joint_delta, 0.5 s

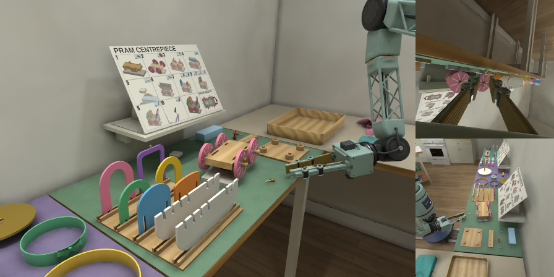R joints 49 75 131 93 79 -27, 582 -131 39, 72 67 -19, -68 73 0, 30. Torso joints 192. Base. Camera 302 731 462, 57 -75 -34, -80 -61 0

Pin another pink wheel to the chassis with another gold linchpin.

R467516507548528479500 B500500500
